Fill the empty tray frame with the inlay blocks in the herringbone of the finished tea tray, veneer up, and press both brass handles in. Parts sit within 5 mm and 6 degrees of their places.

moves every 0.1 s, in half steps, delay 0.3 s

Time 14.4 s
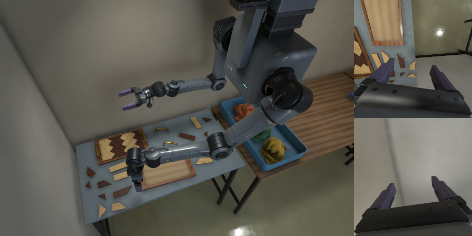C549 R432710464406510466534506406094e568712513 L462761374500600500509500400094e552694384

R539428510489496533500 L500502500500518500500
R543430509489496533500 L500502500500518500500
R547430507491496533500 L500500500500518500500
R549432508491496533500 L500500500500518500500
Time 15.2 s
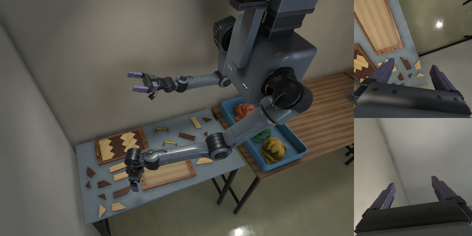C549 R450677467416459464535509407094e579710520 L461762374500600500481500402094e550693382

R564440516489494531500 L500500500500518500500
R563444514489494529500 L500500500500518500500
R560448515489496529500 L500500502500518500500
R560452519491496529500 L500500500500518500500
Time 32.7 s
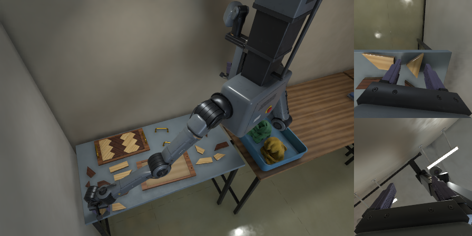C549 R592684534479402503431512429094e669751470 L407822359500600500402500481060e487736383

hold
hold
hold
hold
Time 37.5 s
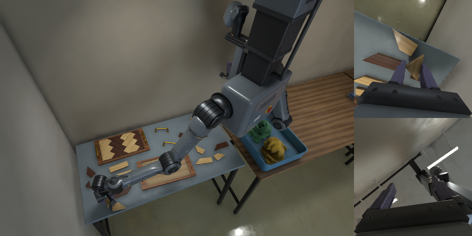C549 R592684534479402503431512429094e669751469 L415815371500600500419500441038e500749395

L525500536502464498500
L525500536502464498500
L526500539500464500500
L529500537500466500500
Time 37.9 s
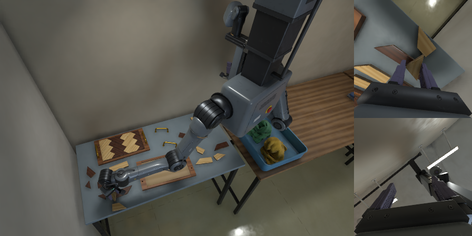C549 R592684534479402503431512429094e669751470 L421815379499600500438500421038e507754401

L528500539500466500500
L526500539500464500500
L526500539500464498500
L527502537500464498500
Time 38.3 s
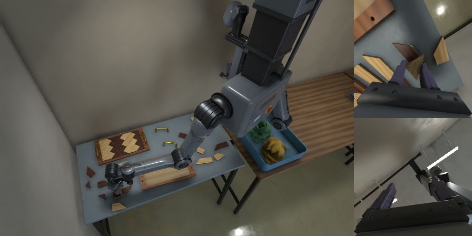C549 R592684534479402503431512429094e669751470 L427815387499600501462500407038e515758406

L525502536500464500500
L527502537500464500500
L527502537500466500500
L527502537500466500500
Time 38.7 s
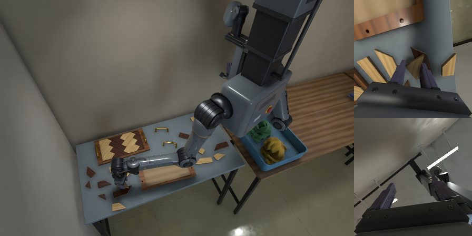C549 R592684534479402503431512429094e669751470 L433815396499600500490500401038e522760409

L527502537500464500500
L524500538500464500500
L524500538500464500500
L526502539500464500500
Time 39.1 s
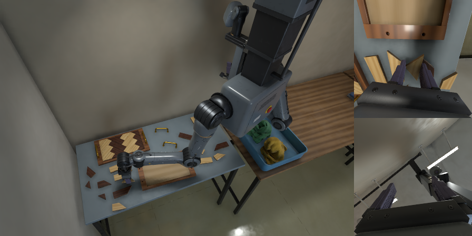C549 R592684534479402503431512429094e669751470 L439815404499600500517500401038e529761410

L527502537500466498500
L527502537502466498500
L525500536502464500500
L527500537500464500500
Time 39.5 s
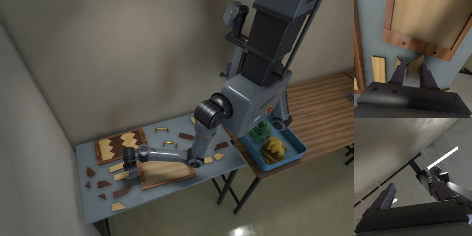C549 R592684534479402503431512429094e669751470 L445815412499600500544500410038e534762410

L527498537500466500500
L525498536500466500500
L523498536500464500500
L523498536500464500500
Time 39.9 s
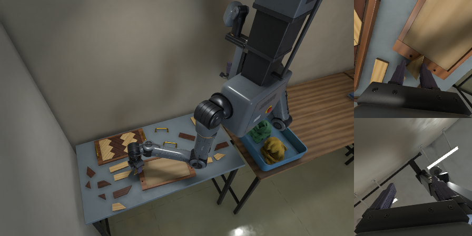C549 R592684534479402503431512429094e669751470 L451815420499600500567500425038e539762409

L523500536500466498500
L519506531500474498500
L513516520500488500500
L509520509
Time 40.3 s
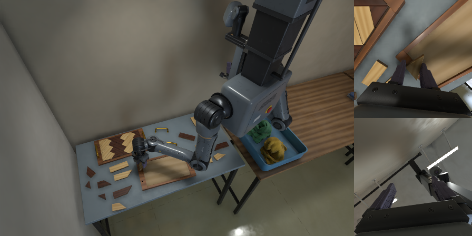C549 R592684534479402503431512429094e669751470 L456815429499600500585500447038e541762406

L506516503
L500510500
hold
hold
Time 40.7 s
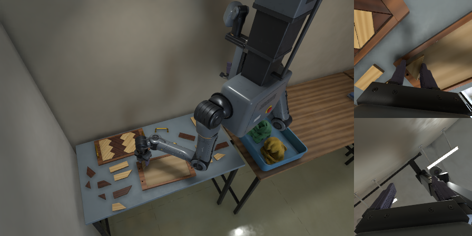C549 R592684534479402503431512429094e669751470 L459818432500600500589500454038e542762406

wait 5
L502502500
L502504502
L502506502
L501506504
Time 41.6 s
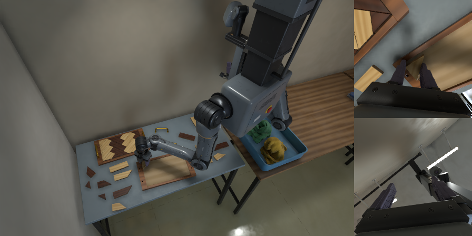C549 R592684534479402503431512429094e669751470 L459819432500600500589500454038e542762407

L500508502
L500510500
L500508500
L500504500
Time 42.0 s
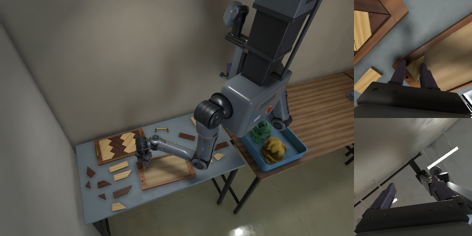C549 R592684534479402503431512429094e669751470 L459820433500600500589500454038e543762408

hold
hold
hold
hold
hold
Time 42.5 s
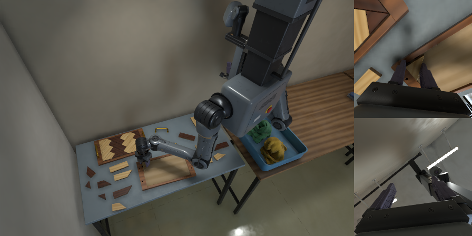C549 R592684534479402503431512429094e669751470 L459822433500600500589500454038e543762409

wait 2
L498500500
hold
L498500500
L496500499
L496500501
L496500501
L498500502
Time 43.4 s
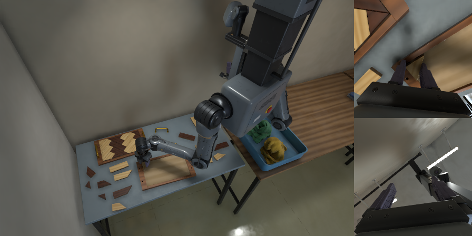C549 R592684534479402503431512429094e669751470 L459822433500600500589500454038e543762409

L498500502
hold
hold
hold
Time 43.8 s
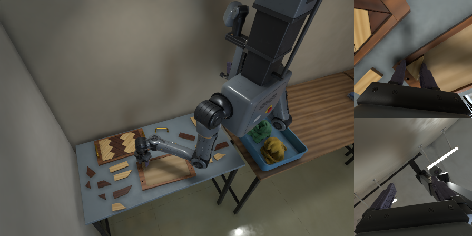C549 R592684534479402503431512429094e669751470 L458822433500600500589500454038e542762409

hold
hold
hold
hold
L498500500500500500514
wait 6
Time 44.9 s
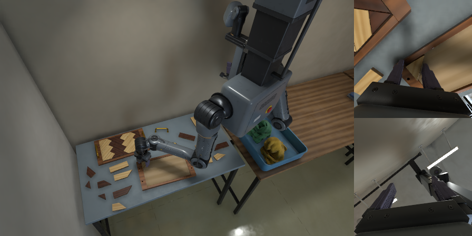C549 R592684534479402503431512429094e669751470 L458822433500600500589500454052e542762409

hold
L500496500
L500488500
L496476497500504500500
L489468492500510500500
L469476479500522500500
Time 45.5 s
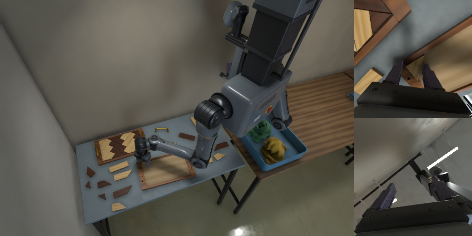C549 R592684534479402503431512429094e669751470 L458821433500600500589500454052e542762409

L450490468500530500500
L443496465500534500500
L443494463500536500500
L443496463500536500500
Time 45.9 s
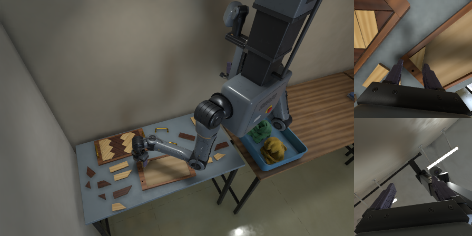C549 R592684534479402503431512429094e669751470 L453816430500600500582500443052e539762407

L441500464500534502500
L443500465500534502500
L447500463500536500500
L449500466500534500500
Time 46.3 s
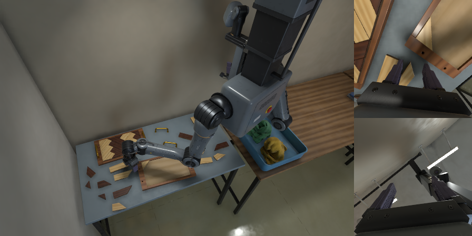C549 R592684534479402503431512429094e669750470 L440815422500600500564500423052e530761411

L452504470500530500500
L467514481500520502500
L485522492500508502500
L498522498
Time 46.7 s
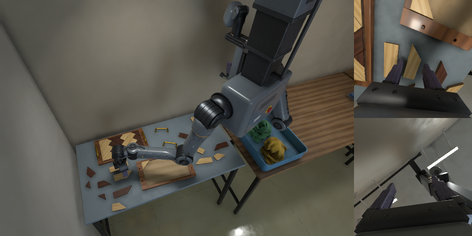C549 R592684534479402503431512429094e669750470 L428816414500600500542500409052e520759412

L500514498
L500506500
hold
hold
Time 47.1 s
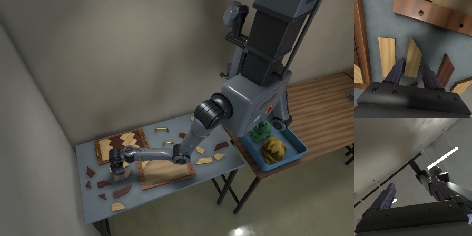C549 R592684534479402503431512429094e669751470 L425820412499600500536500407052e515758413

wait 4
L500504500
L500506500
L502508500
L502510502500502500500
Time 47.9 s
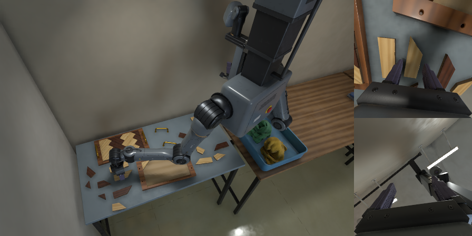C549 R592684534479402503431512429094e669751470 L425820412499600500536500407052e515758413

L502512502
L502512502
L502510500
L502506500
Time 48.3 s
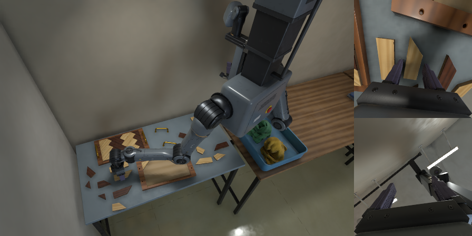C549 R592684534479402503431512429094e669751470 L425822412499600500535500406052e515758413

L500502500
hold
L498500500500500500497
hold
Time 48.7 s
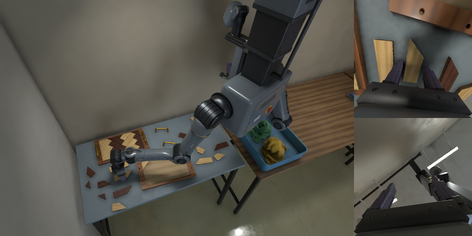C549 R592684534479402503431512429094e669751470 L426824413499600500535500406052e516758414

hold
L500500500500500500497
hold
L500500500500500500497
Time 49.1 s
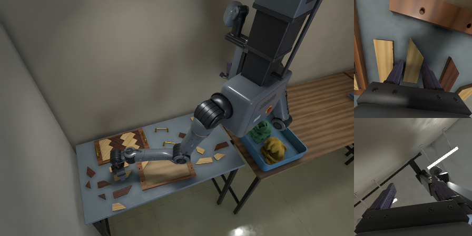C549 R592684534479402503431512429094e669751470 L425824413499600500535500406049e515758414

hold
L502500500500500500497
hold
L500500500500500500497
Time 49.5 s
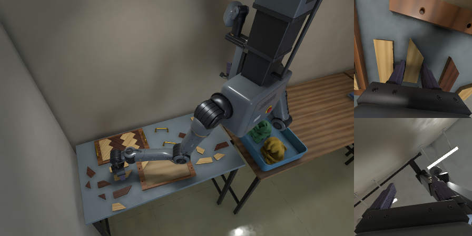C549 R592684534479402503431512429094e669751470 L425824413499600500535500406043e515758414

hold
L500498500500500500497
hold
L500500500500500500497
L500500500500500500497
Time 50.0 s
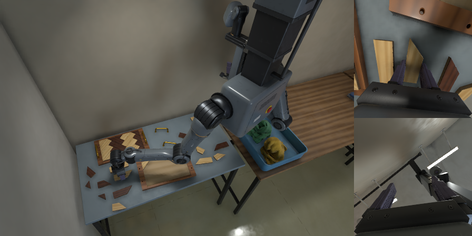C549 R592684534479402503431512429094e669751470 L426824413499600500535500406038e516758414

L498500500
L500500500500500500497
L500500500
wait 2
L498494500
L498488500
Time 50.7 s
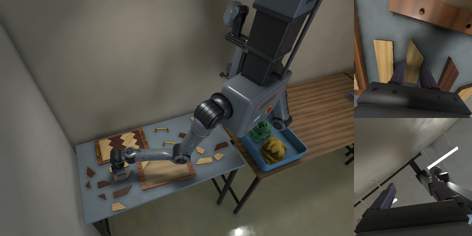C549 R592684534479402503431512429094e669751470 L426824413499600500535500406038e516758414

L500480500500504500500
L500476500500512500500
L500474500500524500500
L502476500500532500500
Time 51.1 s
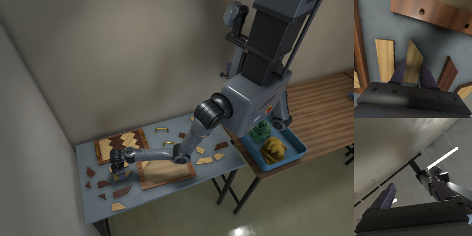C549 R592684534479402503431512429094e669751470 L425822413499600500535500406038e515758413

L508478503500536500500
L513480506500538500500
L517486509500538498500
L521492509500536498500
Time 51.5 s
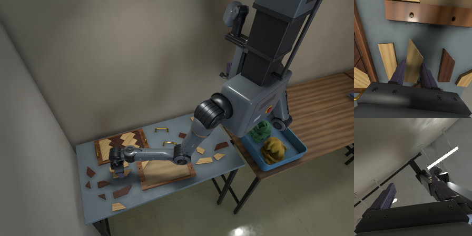C549 R592684534479402503431512429094e669751470 L426817413499600500516500401038e516758413

L523496508500536500500
L524500504500536500500
L525500506500538500500
L525500508500538500500
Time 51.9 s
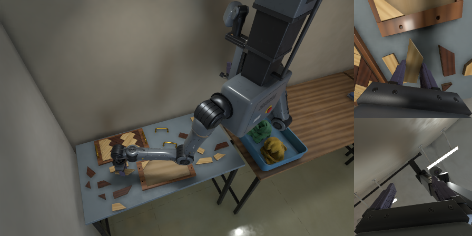C549 R591684534479402503431512429094e669751470 L430814415500600500486500401038e520759413

L525500508500536500500
L525500506500536500500
L525500506500536500500
L525500508500536498500
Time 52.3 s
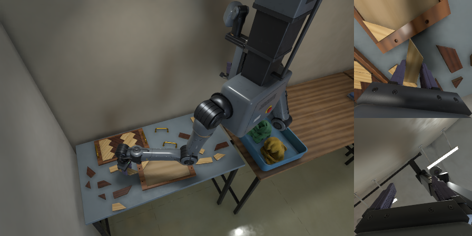C549 R592684534479402503431512429094e669751470 L435814416499600500458500409038e525761413

L523500510500536498500
L521500509500538500500
L521500507500538500500
L523500506500536500500
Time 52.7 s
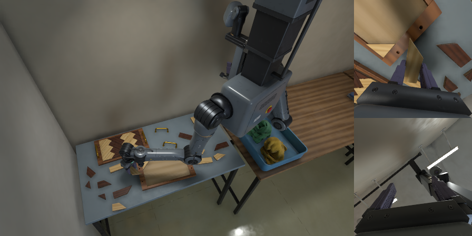C549 R592684534479402503431512429094e669751470 L441814418500600500435500424038e530761415

L521500507500536500500
L521500507500536500500
L523502508500536500500
L525502506500538500500
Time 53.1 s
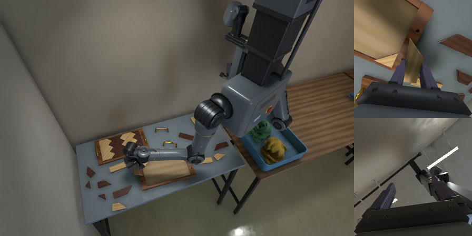C549 R592684534479402503431512429094e669751470 L446814420500600500416500446038e535762416

L525500508500538500500
L525500510500536500500
L523500510500536500500
L523500508500536498500
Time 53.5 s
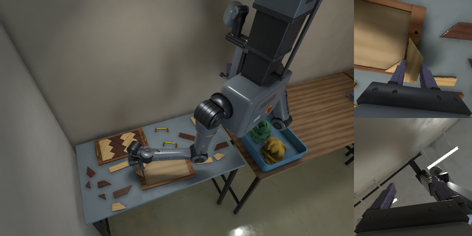C549 R592684534479402503431512429094e669751470 L451814421500600500404500473038e539762417

L523500506500536498500
L523500508500536500500
L523502508500538500500
L523502508500538500500
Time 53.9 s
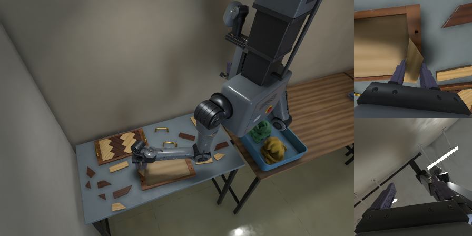C549 R592684534479402503431512429094e669751470 L457814423500600500400500501038e544762419

L521502509500536500500
L519504507500534500500
L517510505500528500500
L516516504500518498500
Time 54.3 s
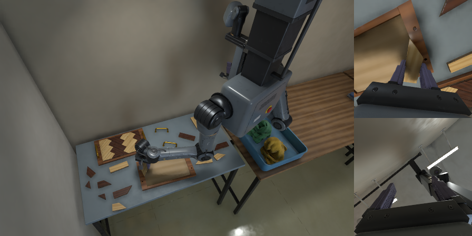C549 R592684534479402503431512429094e669751470 L462814425500600500405500530038e548761421

L510516502500508498500
L504512501
hold
hold
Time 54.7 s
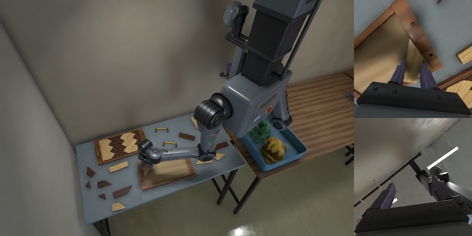C549 R592684534479402503431512429094e669751470 L466817426501600500412501547038e550761420

hold
hold
hold
hold
hold
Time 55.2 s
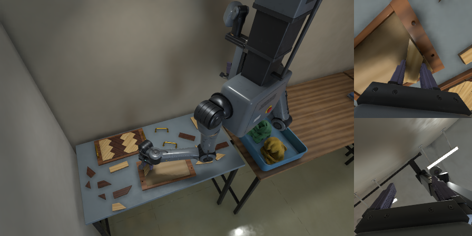C549 R592684534479402503431512429094e669751470 L466818426501600500412501547038e551761419

L498500498
L498502498
L498504498
L500506500
L498506500
L498506500
L498504500
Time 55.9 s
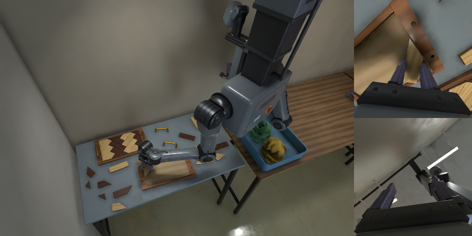C549 R592684534479402503431512429094e669751470 L465819426501600500412501547038e550761419

L500502500
hold
hold
hold
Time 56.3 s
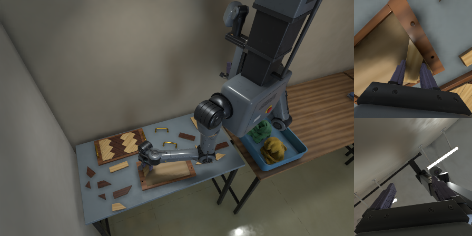C549 R592684534479402503431512429094e669751470 L465820426501600500412501547038e550761417

hold
hold
hold
hold
L502502500
L504502501
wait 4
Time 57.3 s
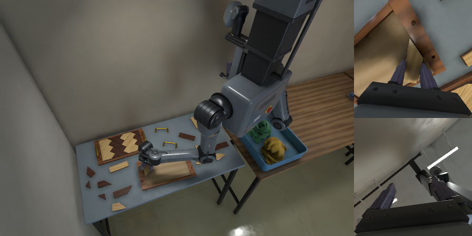C549 R592684534479402503431512429094e669751470 L466820426501600500412501547038e550761417

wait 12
L500500500500500502514
hold
hold
hold
hold
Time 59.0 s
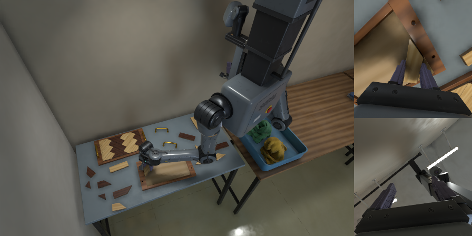C549 R592684534479402503431512429094e669751470 L466820426500600500412500547038e551761416

hold
hold
hold
hold
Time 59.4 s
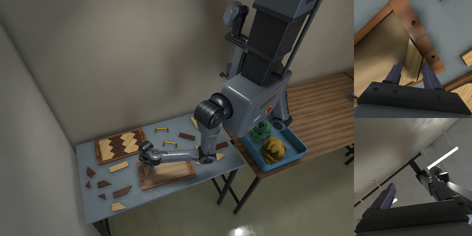C549 R592684534479402503431512429094e669751470 L466820426500600500412500547052e551761416

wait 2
Le508502499
Le515502492
L500500500e514500488
L500500500500500500500e512498486
Le510498485
Le508498485
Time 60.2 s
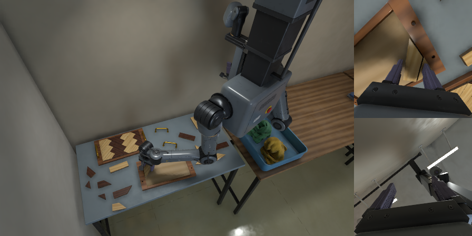C549 R591684534479402503431512429094e669751470 L466820426500600500412500547052e552762415

Le506500485
hold
L500498500e501500492
L502492502
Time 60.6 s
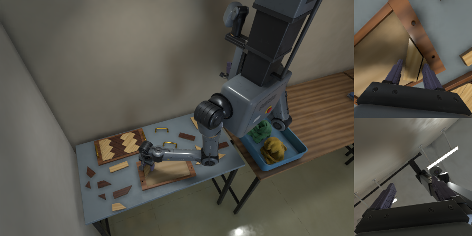C549 R592684534479402503431512429094e669751470 L466820426500600500412500547052e554761413

L506484503
L515478506500502500500
L539486520500510500500
L563496534500518500500e549488473
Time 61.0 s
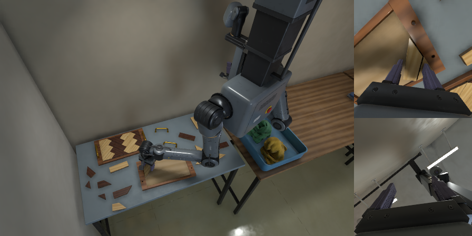C549 R592684534479402503431512429094e669751470 L466819426500600500412500547052e555761411

L579500539500524500500e555482456
R500500500 L583500539500528500500
L583500541500528498500
L583500541500528498500
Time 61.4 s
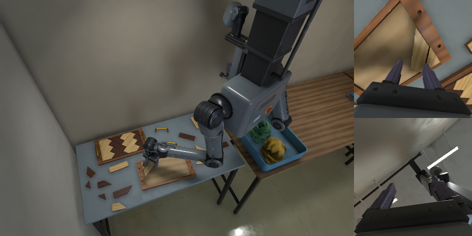C549 R591684534479402503431512429094e669751470 L474816431500600500415500553052e562760408

L585500540502530500500
L588502534502530500500
L589502526500528500500
L590502518500528498500
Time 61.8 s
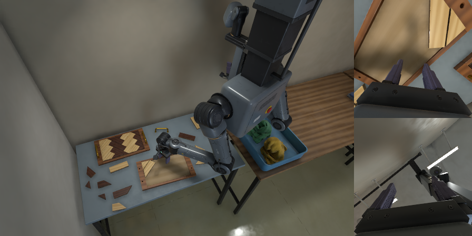C549 R591684534479402503431512429094e669751470 L493816440500600500429500570052e572755396

L592500508500528498500
L595498503500530500500
L592500494502530500500
L589500490502528498500
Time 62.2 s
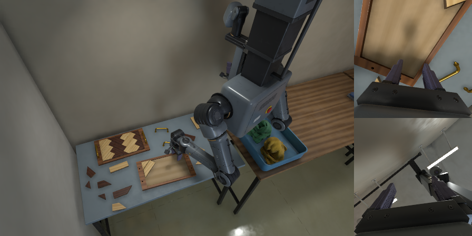C549 R591684534479402503431512429094e669751470 L513817446500600500446500584052e571749378

L588498492500528498500
L590498496500528498500
L584500493500524498500
L575504489500520500500
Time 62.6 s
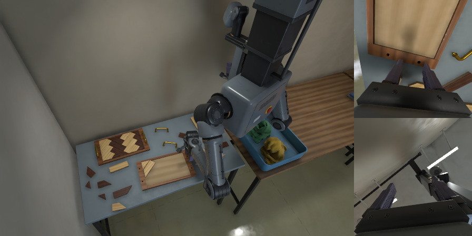C549 R591684534479402503431512429094e669751470 L534816445500600500466500594052e552742358

L558510489
L537516494
L520518499
L506518501
